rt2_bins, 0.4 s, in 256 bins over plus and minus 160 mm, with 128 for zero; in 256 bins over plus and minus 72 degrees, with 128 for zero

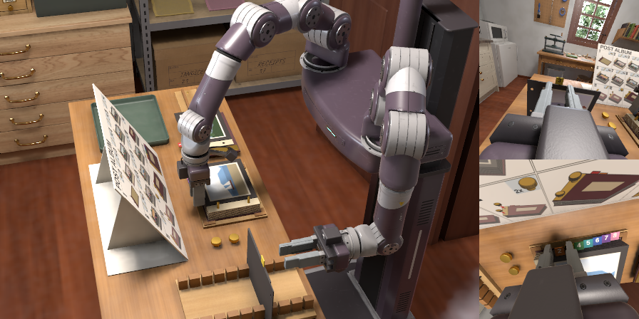R 491 32 908, 0 0 -100, -6 -100 0, 28. L 393 390 1018, 100 -6 -1, -6 -100 1, 28. Base. Camera 842 1343 2129, -26 -73 -63, -95 32 2

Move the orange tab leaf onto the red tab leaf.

0 128 128 126 128 128 128 187 128 128 128 128 128 128 179 128 128 128
